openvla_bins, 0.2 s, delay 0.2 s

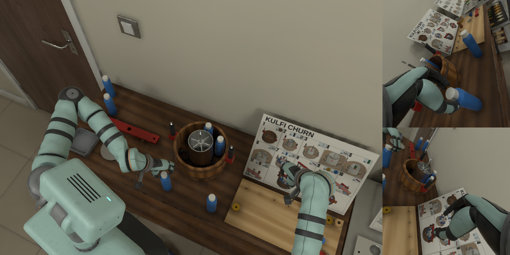R 310 170 1118, 4 50 87, -27 -83 49, 20, tips 13 16 105, 13 62 105, 6 37 62. L -106 178 1305, 4 50 86, -94 32 -15, 39, tips 13 -13 105, 17 -65 105, 3 -65 105. Base. Camera 1352, -4 -50 -86

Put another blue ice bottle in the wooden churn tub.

128 128 128 128 128 128 64 128 128 128 128 128 128 128 128 128 128 128 128 128 128 128 124 128 128 128 128 128 128 128 128 128 128 128 128
